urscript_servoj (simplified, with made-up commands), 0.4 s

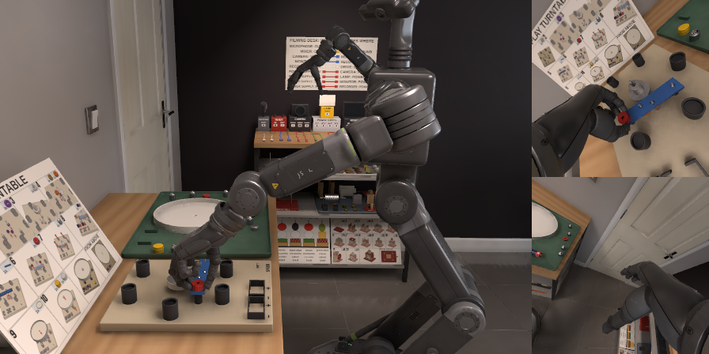R joints 78 87 -35 135 -87 96 -133, 304 -329 354, 0 0 -100, 100 0 0, 96, tips 15 -12 123, 21 106 124, 4 106 125, -13 107 122, -28 104 102. L joints 50 98 -78 90 96 -25 1, 360 618 68, 0 0 -100, -98 -18 0, 22, tips 15 -28 125, 24 -64 126, 6 -65 125, -10 -41 66, -21 -39 59. Torso joints 359. Base. Camera 40 1368 524, 23 -93 -28, -97 -24 1
right: servoj([1.3666, 1.5196, -0.6118, 2.3504, -1.5270, 1.6701, -2.3293])
right: rq_move(0)
right: set_thumb([0.015, -0.012, 0.123])
right: set_index([0.021, 0.106, 0.124])
right: set_middle([0.004, 0.106, 0.125])
right: set_ring([-0.013, 0.107, 0.122])
right: set_little([-0.028, 0.104, 0.102])
left: servoj([0.8712, 1.7147, -1.3544, 1.5629, 1.6714, -0.4430, 0.0178])
left: rq_move(197)
left: set_thumb([0.015, -0.028, 0.125])
left: set_index([0.024, -0.064, 0.126])
left: set_middle([0.006, -0.065, 0.125])
left: set_ring([-0.010, -0.041, 0.066])
left: set_little([-0.021, -0.039, 0.059])
set_torso([0.359])
set_base([0.000, 0.000, 0.0000])

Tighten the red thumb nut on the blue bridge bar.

left: rq_move(244)
left: set_thumb([0.017, -0.050, 0.117])
left: set_index([0.022, -0.052, 0.122])
left: set_middle([0.006, -0.054, 0.121])
left: set_ring([-0.010, -0.041, 0.064])
left: set_little([-0.021, -0.039, 0.057])
